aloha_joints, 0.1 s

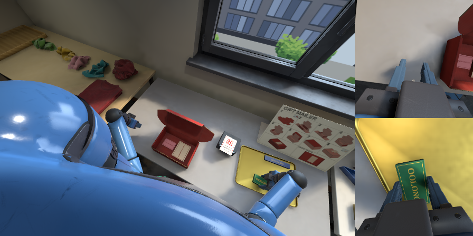R joints 32 4 84 6 -91 -117, 404 -386 783, 1 12 -99, 100 -9 0, 54. L joints 49 -7 118 17 -97 -48, 361 440 924, 37 -2 -93, -6 -100 0, 34. Torso joints 750. Base. Camera 93 30 1661, 48 23 -85, 43 -90 0
[0.859, -0.121, 2.067, 0.304, -1.697, -0.841, 0.36, 0.550, 0.064, 1.467, 0.110, -1.581, -2.035, 0.58, 0.750, 0.000, 0.000, 0.000]

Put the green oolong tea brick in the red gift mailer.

[0.859, -0.121, 2.066, 0.304, -1.697, -0.842, 0.36, 0.544, 0.061, 1.489, 0.110, -1.599, -2.027, 0.53, 0.750, 0.000, 0.000, 0.000]
